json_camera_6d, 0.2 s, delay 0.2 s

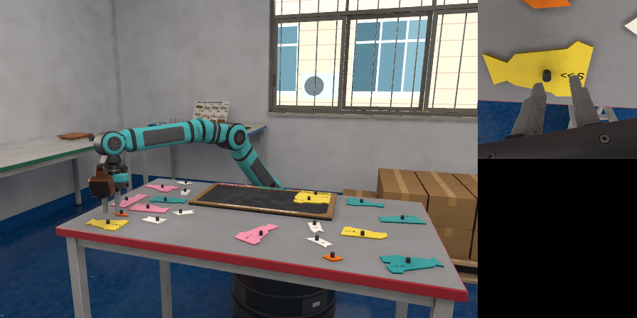R -434 171 1207, 1 100 5, 100 -2 2, 28. Base. Camera 477, 0 -98 -21
{"arm": {"position": [-0.434, 0.171, 1.207], "rotation": [-0.022, -0.047, 0.999, 1.000, -0.016, 0.021], "gripper": 0.028}, "base": [0.000, 0.000, 0.000]}

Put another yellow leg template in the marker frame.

{"arm": {"position": [-0.448, 0.177, 1.204], "rotation": [-0.024, -0.041, 0.999, 1.000, -0.010, 0.024], "gripper": 0.028}, "base": [0.000, 0.000, 0.000]}
